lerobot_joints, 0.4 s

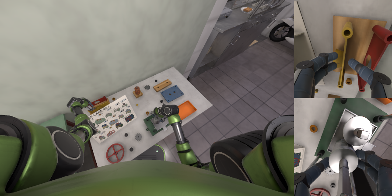R joints -14 -16 117 31 -75 131, 378 -90 207, -2 1 -100, -47 -89 0, 48, tips 0 -33 145, 12 32 146, -12 32 146. L joints 43 24 51 25 -45 161, 525 546 103, 4 -26 -97, 85 51 -10, 21, tips 0 20 145, 12 -19 146, -12 -19 146. Torso joints 775. Base. Head 0 60. Camera 100 1 1023, 50 0 -87, 0 -100 0
{"right_j1.pos": -13.8, "right_j2.pos": -16.1, "right_j3.pos": 116.6, "right_j4.pos": 30.6, "right_j5.pos": -74.6, "right_j6.pos": 130.6, "right_grip.pos": 38, "right_thumb_x.pos": 0.0, "right_thumb_y.pos": -32.9, "right_thumb_z.pos": 145.0, "right_index_x.pos": 11.5, "right_index_y.pos": 32.3, "right_index_z.pos": 146.3, "right_middle_x.pos": -11.5, "right_middle_y.pos": 32.5, "right_middle_z.pos": 146.3, "left_j1.pos": 42.8, "left_j2.pos": 24.1, "left_j3.pos": 51.2, "left_j4.pos": 25.1, "left_j5.pos": -45.3, "left_j6.pos": 160.7, "left_grip.pos": 17, "left_thumb_x.pos": 0.0, "left_thumb_y.pos": 19.6, "left_thumb_z.pos": 145.4, "left_index_x.pos": 11.5, "left_index_y.pos": -18.6, "left_index_z.pos": 146.4, "left_middle_x.pos": -11.5, "left_middle_y.pos": -19.0, "left_middle_z.pos": 146.3, "t1.pos": 774.5, "forward.pos": 0.0, "left.pos": 0.0, "turn_left.pos": 0.0, "pan.pos": -0.1, "tilt.pos": 59.9}

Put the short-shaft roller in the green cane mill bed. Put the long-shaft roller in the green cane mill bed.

{"right_j1.pos": -13.5, "right_j2.pos": -16.5, "right_j3.pos": 114.3, "right_j4.pos": 31.6, "right_j5.pos": -72.2, "right_j6.pos": 128.9, "right_grip.pos": 26, "right_thumb_x.pos": 0.0, "right_thumb_y.pos": 0.7, "right_thumb_z.pos": 133.5, "right_index_x.pos": 11.5, "right_index_y.pos": 3.2, "right_index_z.pos": 136.9, "right_middle_x.pos": -11.5, "right_middle_y.pos": 4.2, "right_middle_z.pos": 136.6, "left_j1.pos": 42.8, "left_j2.pos": 26.7, "left_j3.pos": 42.6, "left_j4.pos": 27.9, "left_j5.pos": -39.8, "left_j6.pos": 156.8, "left_grip.pos": 17, "left_thumb_x.pos": 0.0, "left_thumb_y.pos": 20.0, "left_thumb_z.pos": 145.1, "left_index_x.pos": 11.5, "left_index_y.pos": -18.8, "left_index_z.pos": 146.3, "left_middle_x.pos": -11.5, "left_middle_y.pos": -19.3, "left_middle_z.pos": 146.4, "t1.pos": 774.8, "forward.pos": 0.0, "left.pos": 0.1, "turn_left.pos": 0.0, "pan.pos": 0.0, "tilt.pos": 59.9}
